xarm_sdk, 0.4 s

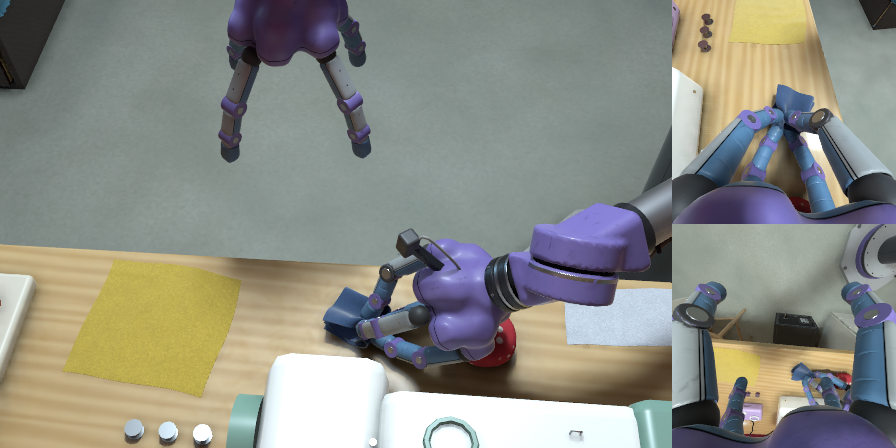R 709 -204 934, 0 0 -100, -19 98 0, 195, tips 0 -110 179, 109 0 179, 0 109 179, -109 0 179. L 765 45 790, 49 -53 -69, -18 -84 51, 7, tips 0 13 179, 14 0 181, -1 -14 179, -13 -3 179. Camera 1055 424 1639, -32 -50 -80, -82 57 -3
right.set_servo_cartesian([708.5, -203.5, 933.8, 180.0, 0.0, -168.9])
right.set_gripper_position(850)
right.move_thumb(0.0, -109.6, 178.9)
right.move_index(109.4, 0.0, 179.0)
right.move_middle(0.0, 109.4, 179.0)
right.move_ring(-109.4, 0.0, 179.0)
left.set_servo_cartesian([764.9, 44.9, 789.5, 143.6, -30.7, 8.5])
left.set_gripper_position(32)
left.move_thumb(0.0, 13.2, 179.4)
left.move_index(14.3, 0.2, 181.0)
left.move_middle(-0.9, -13.7, 179.4)
left.move_ring(-12.6, -3.1, 179.2)

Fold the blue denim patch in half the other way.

right.set_servo_cartesian([708.5, -203.5, 933.7, 180.0, 0.0, -168.9])
left.set_servo_cartesian([765.9, 43.6, 791.4, 143.7, -30.6, 8.4])
left.set_gripper_position(33)
left.move_thumb(0.0, 18.2, 178.4)
left.move_index(15.3, 0.2, 178.0)
left.move_middle(0.1, -17.7, 177.4)
left.move_ring(-17.6, -0.1, 177.2)
